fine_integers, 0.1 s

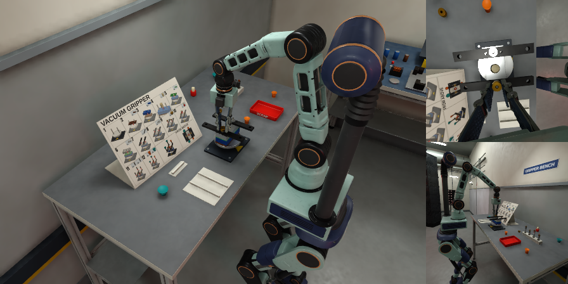R 422 -57 993, 0 0 -100, -99 -17 0, 23. Base. Camera -143 887 1857, 41 -63 -65, -84 -55 0
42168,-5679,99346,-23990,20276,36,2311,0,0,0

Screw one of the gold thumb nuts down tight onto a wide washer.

42140,-5637,99346,-18430,25429,33,0,4,-20,0
